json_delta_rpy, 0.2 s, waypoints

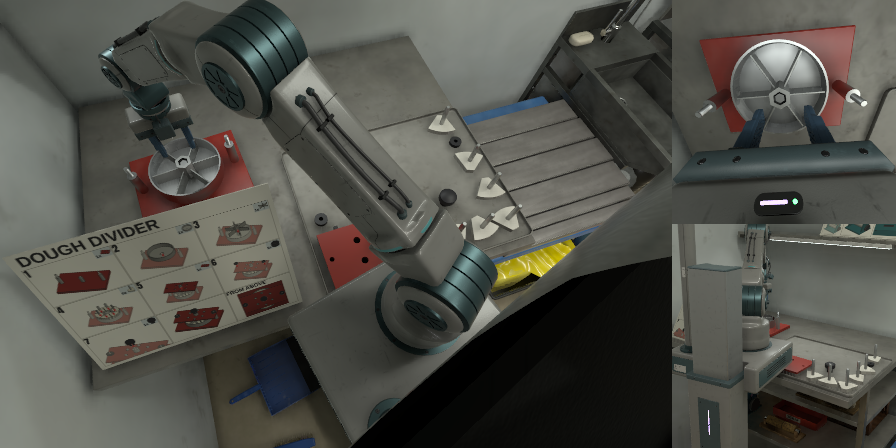R 630 254 134, 0 0 -100, -11 -99 0, 52. Base. Camera 15 224 809, 36 -24 -90, -51 -86 2

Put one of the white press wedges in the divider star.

{"arm": {"position": {"x": -16.4, "y": -35.6, "z": 19.8}, "rotation": {"roll": 0.0, "pitch": 0.0, "yaw": 2.5}, "grip": 0.44}, "base": {"forward": 0.1, "left": 0.0, "turn_left": 0.0}}
